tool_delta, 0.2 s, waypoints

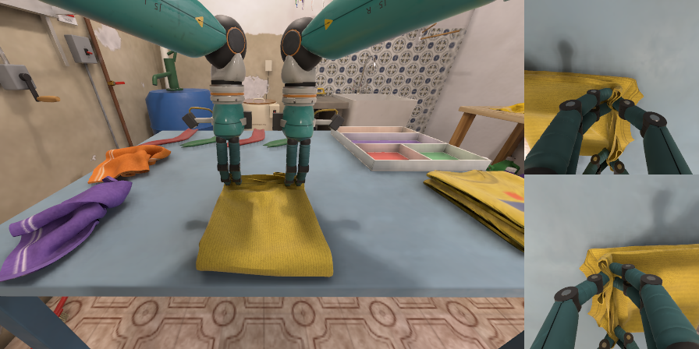R 66 197 347, 0 100 -6, 0 -6 -100, 0, tips 0 -10 146, 12 5 148, -12 6 147. L -62 194 348, 0 100 -6, 0 6 100, 0, tips 0 8 146, 12 -7 148, -12 -7 147. Base. Head 0 29. Camera 249, 0 48 88, 100 0 0

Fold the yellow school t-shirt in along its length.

R501497502498500500500t500516492i500486493m500487494 L498504503501500500500t500482492i500515493m500513494
